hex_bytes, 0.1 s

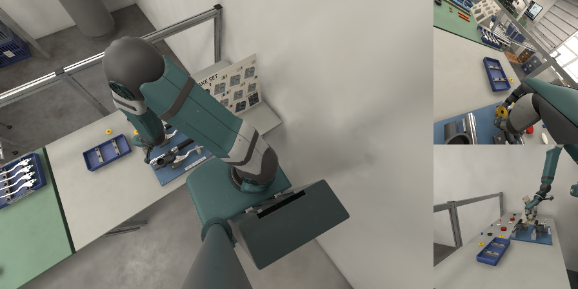R -337 769 290, 0 100 0, -93 0 37, 10, tips 15 29 124, 15 64 125, 7 44 64. Base. Head -25 68. Camera 934, 0 93 37, 100 0 0

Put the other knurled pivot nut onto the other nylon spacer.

8048038017FC7FA803FFF8008008008008008008008008007658017BC800800
